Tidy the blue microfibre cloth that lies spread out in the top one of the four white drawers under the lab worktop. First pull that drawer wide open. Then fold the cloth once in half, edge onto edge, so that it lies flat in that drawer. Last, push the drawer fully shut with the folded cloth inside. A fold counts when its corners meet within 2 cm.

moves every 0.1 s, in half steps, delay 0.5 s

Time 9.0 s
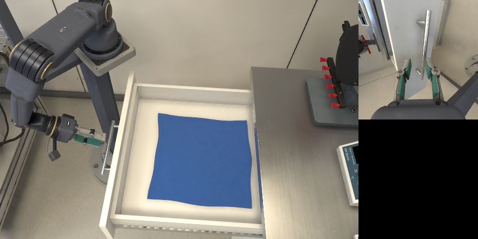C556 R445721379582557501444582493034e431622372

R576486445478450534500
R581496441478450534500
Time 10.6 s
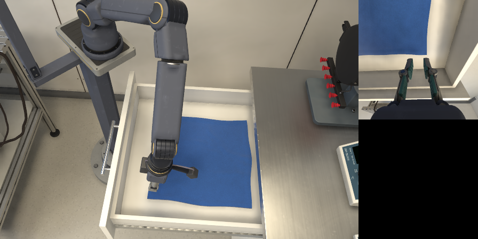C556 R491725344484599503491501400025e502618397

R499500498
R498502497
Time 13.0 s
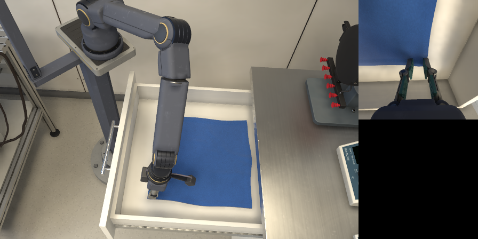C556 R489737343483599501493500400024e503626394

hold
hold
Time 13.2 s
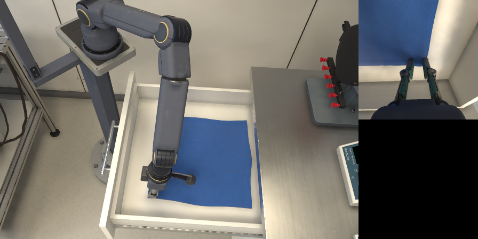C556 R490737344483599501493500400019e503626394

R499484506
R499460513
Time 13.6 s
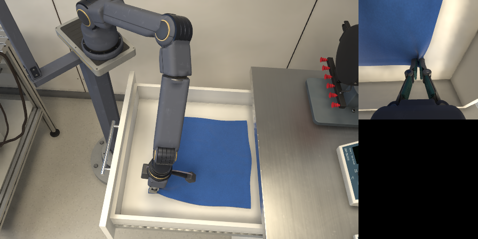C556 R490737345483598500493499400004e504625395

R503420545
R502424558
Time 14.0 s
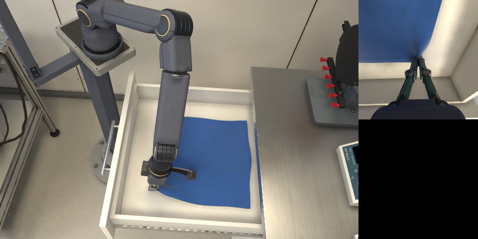C556 R490733347483598501493499400004e504622397

R505462588
R504474594
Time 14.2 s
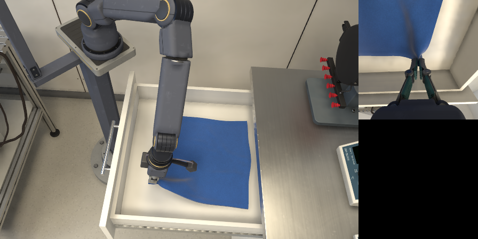C556 R490724350483599500493499400004e504615402

R506488592
R504500584
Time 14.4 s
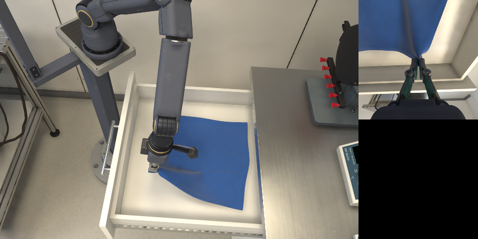C556 R490715356483599500493499400004e503607409

R502506563
R501506542
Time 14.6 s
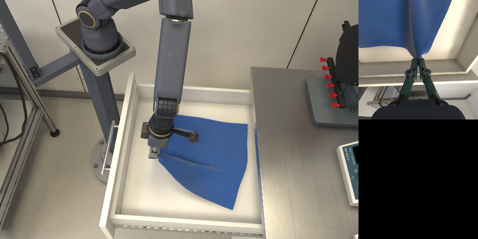C556 R491709365483599500493499400004e503601418

R501502522
hold
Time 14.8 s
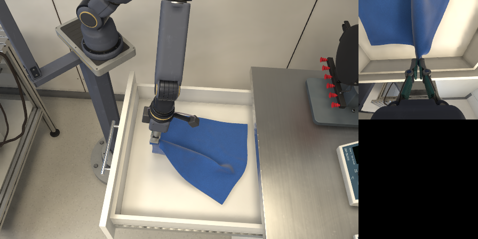C556 R491706378483599500493499400004e502594430

R500500500
hold
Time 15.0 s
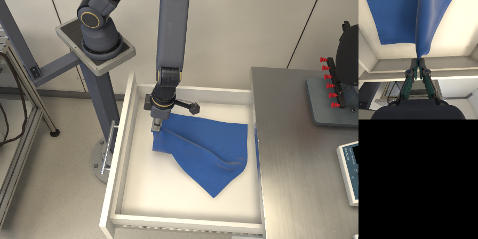C556 R492706387483598500493499400004e501592435

hold
hold
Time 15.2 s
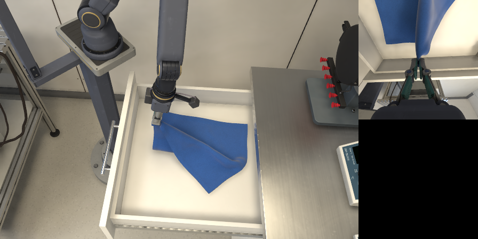C556 R492707390483598500493499400004e501592436

R501508519500504500500
R504518539500510500500e501498514
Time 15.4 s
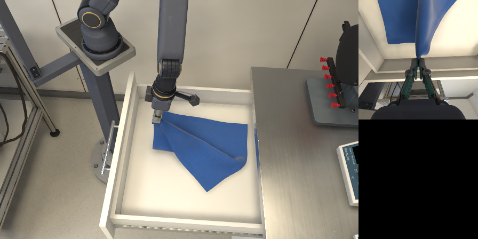C556 R492707391483598501493499400004e501592436

R507528557497514500500e505502521
R508538569497514500500
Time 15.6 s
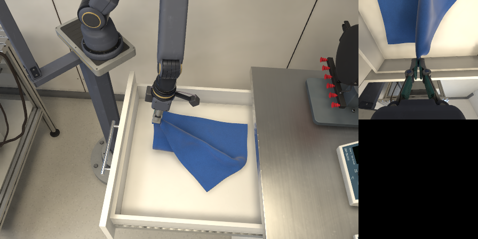C556 R492707391483598501493500400004e501592436

R505554565498508501500
R503568555500504500500
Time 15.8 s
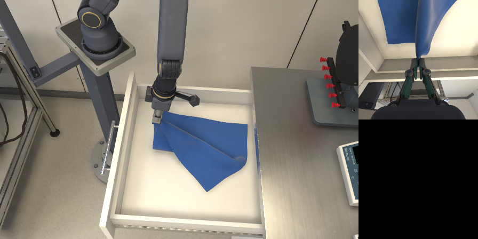C556 R492707391483598501493500400004e501592436

R502574540
R500572527
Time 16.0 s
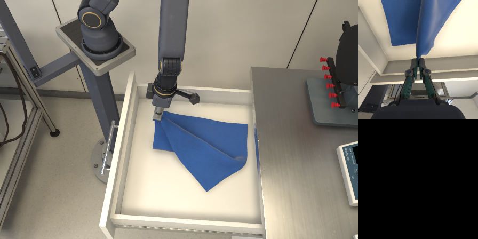C556 R492709396483598501488499401004e501592438

R500556517
R501536509e505522452
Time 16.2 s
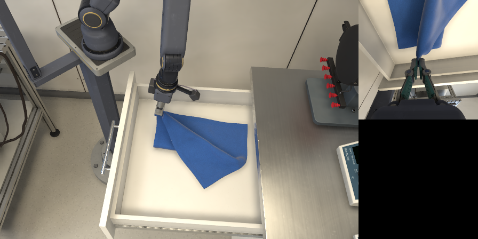C556 R493715404483598501483498401004e503593441

R502516503e499508471
hold
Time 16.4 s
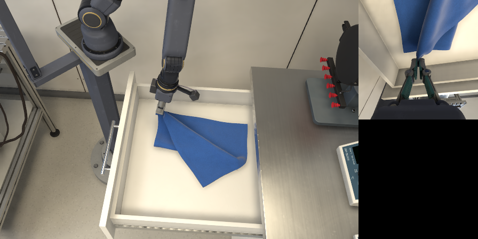C556 R493723410482598501482498402004e507597440

R500500500
hold
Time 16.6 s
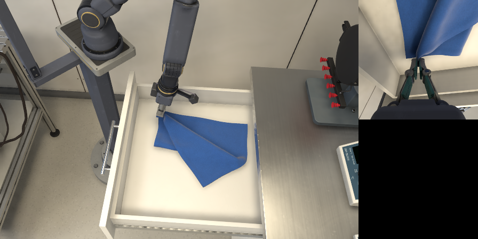C556 R493731413482598501482498402004e510602434

R500500500500500500520
hold
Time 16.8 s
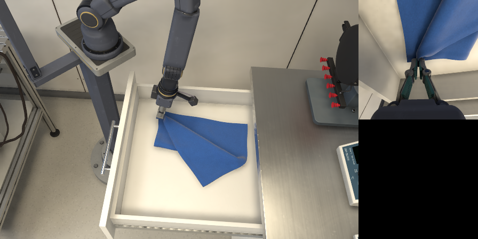C556 R493734413482598501482498402004e511605429

hold
hold
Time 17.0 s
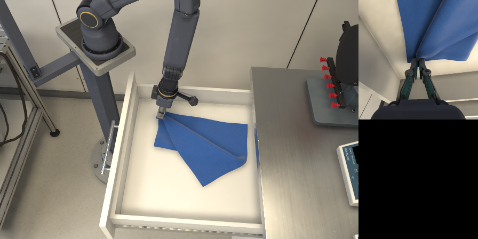C556 R494734413483598501483498402004e511605428

hold
hold
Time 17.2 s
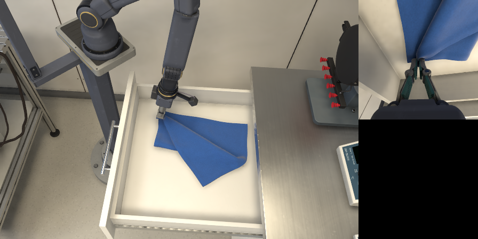C556 R494734413483598501482498402004e511605427

hold
hold
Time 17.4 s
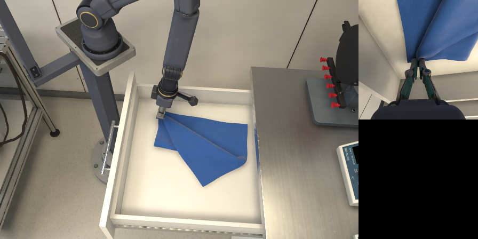C556 R494734413483598501483498402005e511605428

R500496500
R504478499
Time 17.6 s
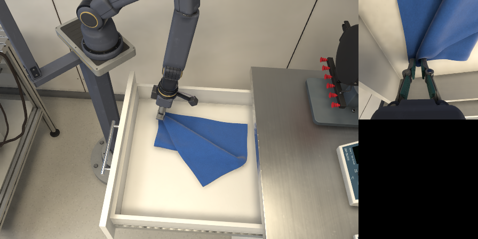C556 R494734413483598501483498402017e511605428

R511458495500502500500
R526452471499510498500
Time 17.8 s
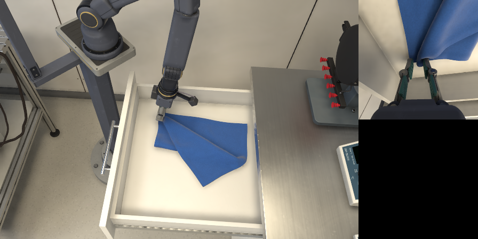C556 R494734413483598501482498402024e511605428

R540456443498520497500
R549474422496530495500
R556492407495536494500e518528470
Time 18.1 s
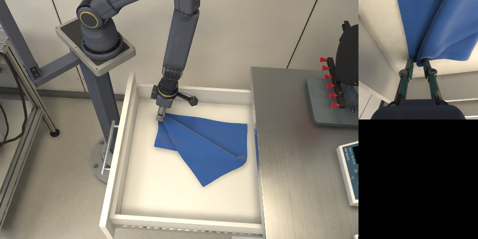C556 R494734413483598501483498402024e511605428

R557500402497536492500
R557500402497536492500
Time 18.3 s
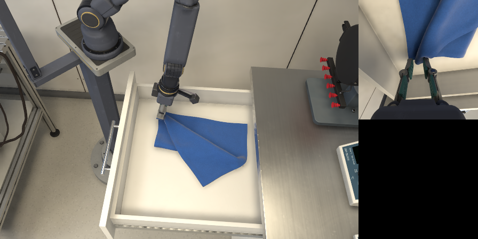C556 R495729413483599501482498402024e510602435

R557498402495536494500
R557498402494536492500
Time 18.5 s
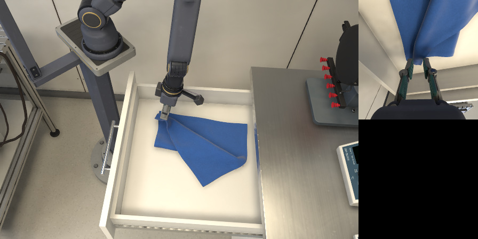C556 R499724407484599502475498403024e510601439

R557500402494536492500
R557504404494536492500
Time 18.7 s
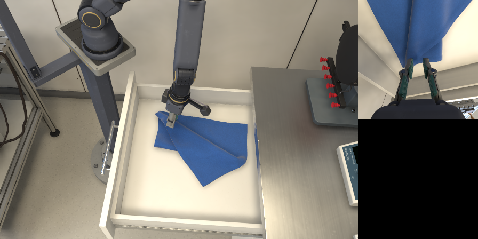C556 R505723397487599502462497408024e512604436

R549518417496536491500
R539536435496534491500e501552450
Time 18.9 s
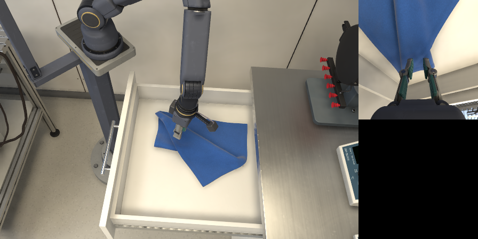C556 R512723386490599503449497414024e514609432

R522542462495524494500
R509540489496514495500
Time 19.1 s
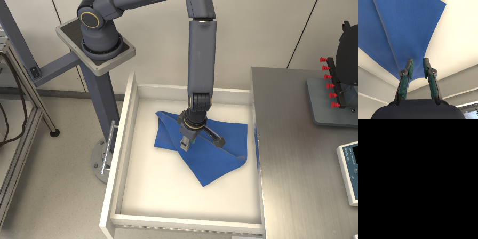C556 R518723375492600503437497422024e516614427

R503524498498508497500
R500508500
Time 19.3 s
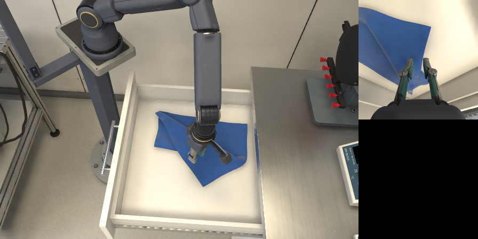C556 R524723364495600502427498432024e518621422

hold
hold
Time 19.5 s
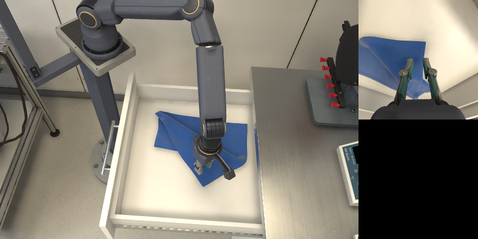C556 R529727357498600501419499442024e518627416

R502516499
R503532498
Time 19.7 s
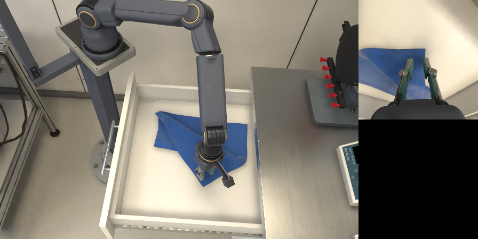C556 R530732355499600500415500447024e518631414

R502530499
R500518500500500500495
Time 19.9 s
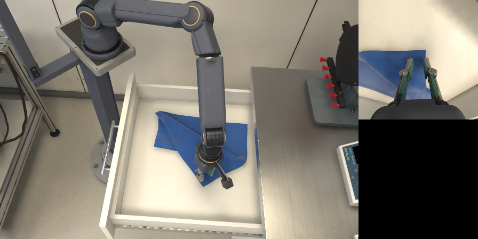C556 R530732355500600500415500448024e518631414

R501510502
R504510502500500500490
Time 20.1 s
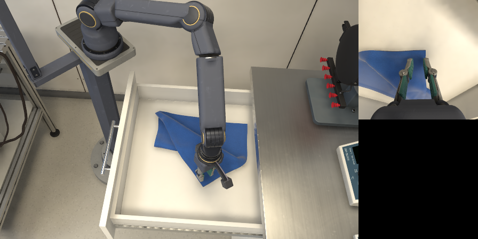C556 R530732355500600500415500448024e518631414

R505510504
R506510505500500500490
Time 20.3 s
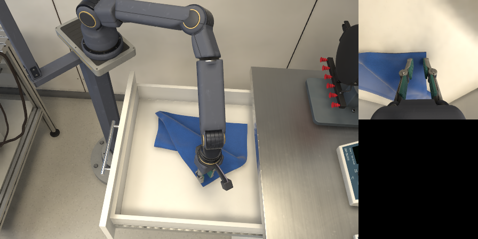C556 R530736355500600500415500448024e519634413

R508510507500500500490
R508508507500500500492
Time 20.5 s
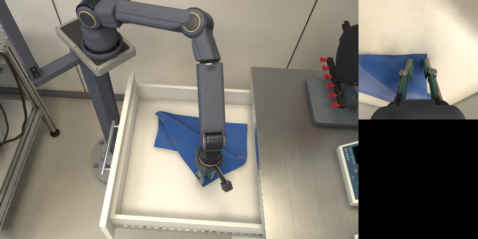C556 R530737355500600500415500448024e519635413

R506508505500500500493
R504510505503500500493
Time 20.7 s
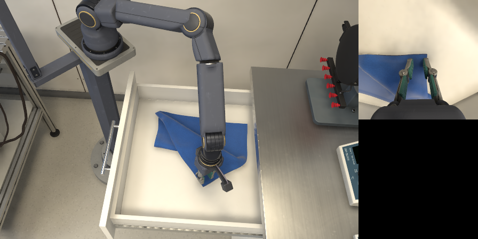C556 R531737355500600500415500448024e519635413

R501508504503500500493
R500508503500500500495
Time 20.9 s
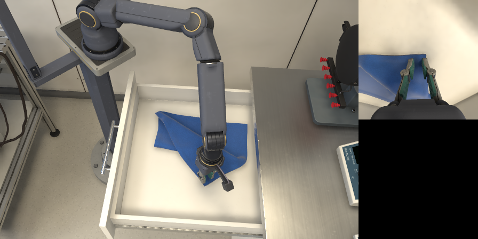C556 R531737355500600500415500448016e519635413

hold
hold
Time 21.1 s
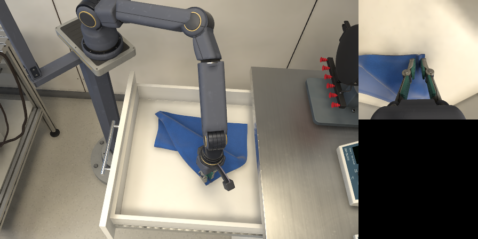C556 R532737355500600499415500448014e519635414

hold
R498508501501500502490
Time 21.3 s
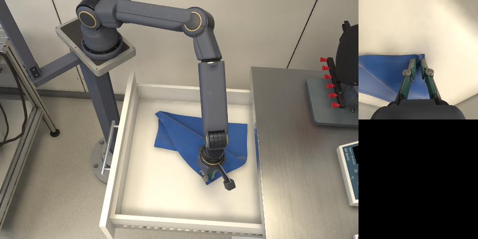C556 R532737356500600500415500448009e519635414

hold
hold
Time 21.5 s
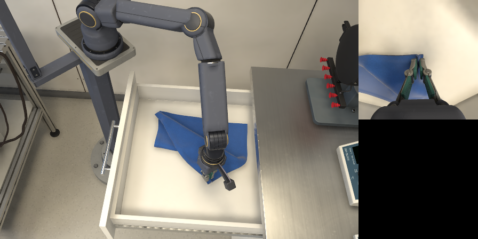C556 R533737356500600500415500448005e519635414

R502486506499502496500
R504462512499504491500
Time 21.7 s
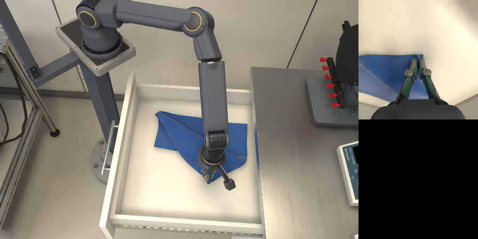C556 R533737356500600500415500448004e519635414

R514436522496506488500
R522420534497510485500
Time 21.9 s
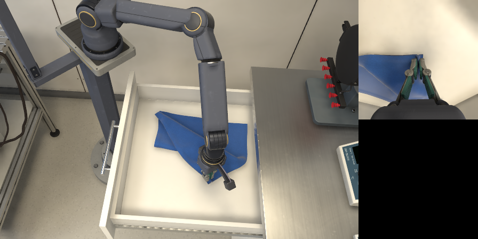C556 R533737356500600500415500448004e519635414

R531422549497514480500
R539432563497514475500
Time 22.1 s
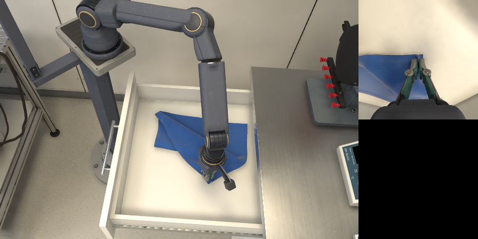C556 R533737356500600500415500448004e519635414

R547450575496516474500e473426552
R552468581494516472500
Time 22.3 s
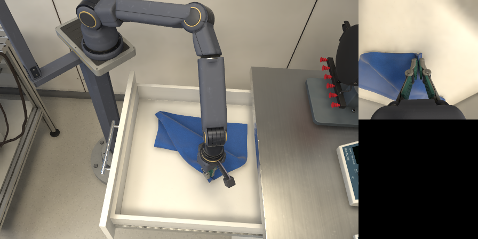C556 R533733357504600499414503449004e519631415

R554488584495516469500
R553508583495518469500e489476533
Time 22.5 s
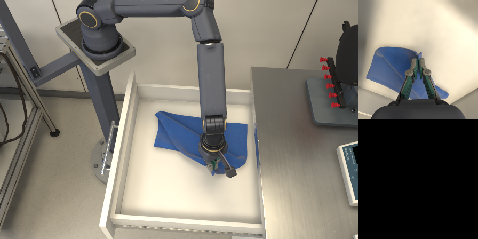C556 R535724361510599497412507452004e518622420

R547532577497516475500e515510544
R541552569497512480500e538546562
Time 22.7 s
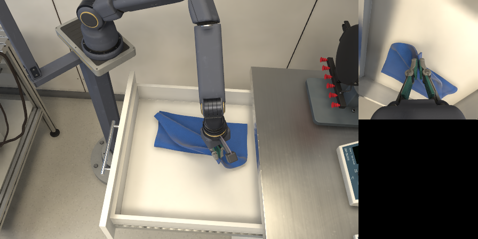C556 R540717368519598495411515457004e515613426

R532566554498508487500
R524574537498504494500
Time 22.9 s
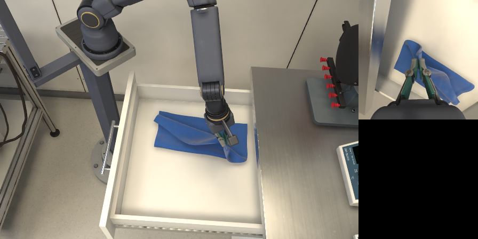C556 R546713377529595491411524462004e512606432

R516564523
R507544512
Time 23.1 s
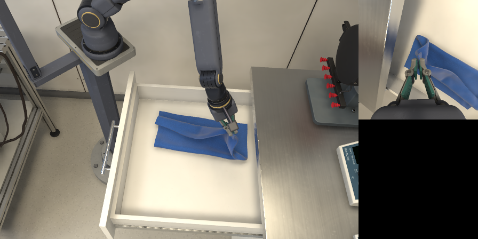C556 R552713386539591486412533468004e511603436

R502522503
hold
